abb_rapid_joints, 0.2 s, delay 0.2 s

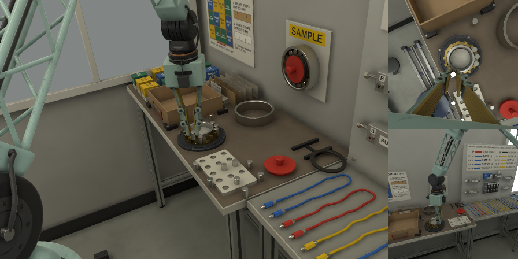R joints -46 43 109 0 28 -14, 544 526 76, 0 0 -100, 86 -50 0, 16. Torso joints 153. Camera 197 -421 646, 30 81 -50, 91 -40 -11
MoveAbsJ [-45.6,42.9,108.9,0.2,28.5,-14.3], vmax, fine, tool0;
g_MoveTo 16.4;
Set_torso [153.3];

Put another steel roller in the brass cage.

MoveAbsJ [-45.7,43.4,109.1,0.1,27.8,-14.2], vmax, fine, tool0;
g_MoveTo 26.7;
